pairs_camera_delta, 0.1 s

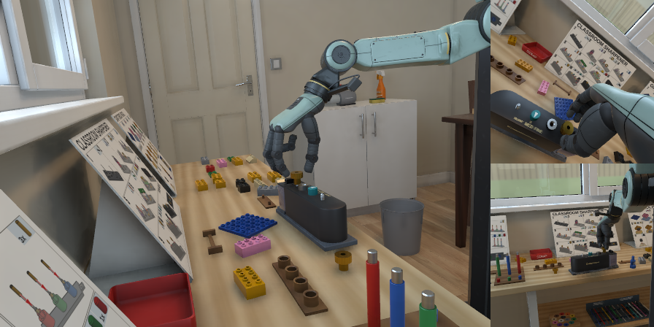R 115 8 867, 10 97 20, -98 14 -17, 38, tips 20 28 149, 31 84 150, 8 85 150, -13 48 80. Base. Camera 325, -9 -97 -21

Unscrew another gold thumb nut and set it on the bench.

position x=+1 y=+1 z=+0 rotation rx=+1.3 ry=+10.1 rz=+2.6 grip=+1 thumb thumb_x=+0 thumb_y=+1 thumb_z=-1 index index_x=+0 index_y=+0 index_z=+0 middle middle_x=+0 middle_y=+0 middle_z=+0 ring ring_x=+0 ring_y=+0 ring_z=+0 | base forward=+0 left=+0 turn_left=+0.0
